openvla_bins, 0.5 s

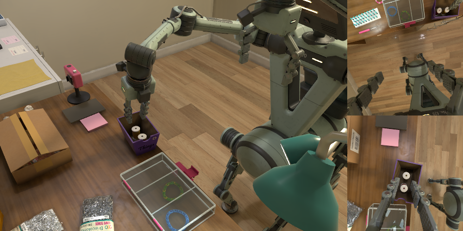R -117 -1 904, -15 60 79, 87 -30 39, 33. L 214 -103 694, 0 79 62, -60 -49 63, 116. Camera 680, 0 -79 -62

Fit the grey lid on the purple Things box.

102 104 148 128 89 97 172 128 128 128 128 128 128 255
